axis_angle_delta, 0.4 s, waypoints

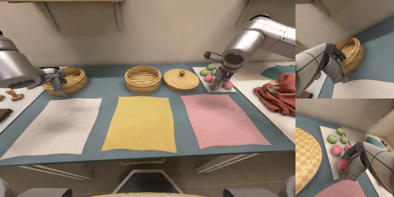R 547 -355 833, 0 0 -100, 71 -71 0, 41, tips 14 21 134, 26 78 135, 7 78 135, -11 43 66. L 502 406 842, 19 10 -98, -86 -47 -22, 55, tips 13 -15 134, 25 -86 135, 7 -87 135, -11 -87 131. Base. Head 0 46. Camera 134 0 1154, 69 0 -72, 0 -100 0

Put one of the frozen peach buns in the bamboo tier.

right position: 0.3 1.7 4.8; rotation: 0.01 0.08 1.00 1.4; gripper: 2.6; thumb: 0.1 1.2 -0.2; index: -0.1 -0.7 -0.1; middle: 0.0 -0.6 -0.2; ring: 0.0 0.1 -0.5
left position: 0.0 0.0 0.0; thumb: 0.0 0.1 0.0; ring: 0.0 0.0 0.0
